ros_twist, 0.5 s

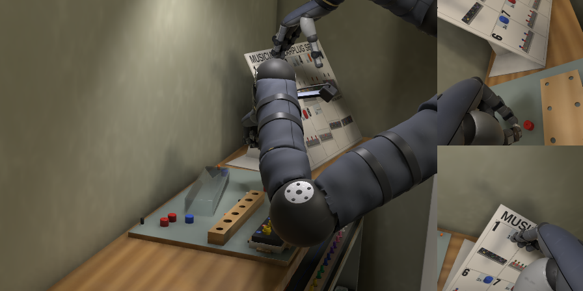R 550 46 259, 0 0 -100, 100 0 0, 96, tips 15 -12 123, 21 106 124, 4 106 125, -13 107 122, -28 104 102. L 479 219 73, 4 -3 -100, -72 69 -5, 0, tips 15 -38 124, 16 -55 126, 6 -43 67, -10 -41 59, -21 -40 54. Camera -274 1198 446, 65 -71 -27, -74 -68 3

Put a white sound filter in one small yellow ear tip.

right_twist: {linear: {x: 0.000, y: 0.000, z: 0.000}, angular: {x: 0.00, y: 0.00, z: 0.00}}
right_gripper: {position: 0.096}
right_thumb: {thumb_x: 0.000, thumb_y: 0.000, thumb_z: 0.000}
right_index: {index_x: 0.000, index_y: 0.000, index_z: 0.000}
right_middle: {middle_x: 0.000, middle_y: 0.000, middle_z: 0.000}
right_ring: {ring_x: 0.000, ring_y: 0.000, ring_z: 0.000}
right_little: {little_x: 0.000, little_y: 0.000, little_z: 0.000}
left_twist: {linear: {x: -0.083, y: 0.105, z: 0.001}, angular: {x: 0.00, y: 0.00, z: 0.00}}
left_gripper: {position: 0.000}
left_thumb: {thumb_x: 0.000, thumb_y: 0.000, thumb_z: 0.000}
left_index: {index_x: 0.000, index_y: 0.000, index_z: 0.000}
left_middle: {middle_x: 0.000, middle_y: 0.000, middle_z: 0.000}
left_ring: {ring_x: 0.000, ring_y: 0.000, ring_z: 0.000}
left_little: {little_x: 0.000, little_y: 0.000, little_z: 0.000}
